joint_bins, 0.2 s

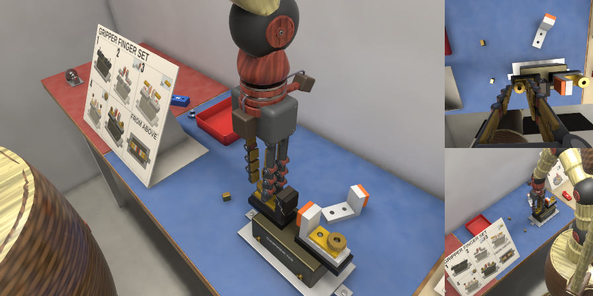R joints 33 16 41 100 1 23 165, 428 -253 144, 0 1 -100, -32 -95 0, 35. Torso joints 407. Camera 100 -436 554, 58 47 -66, 57 -82 -9

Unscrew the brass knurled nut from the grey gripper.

128 127 128 129 127 126 131 25 128
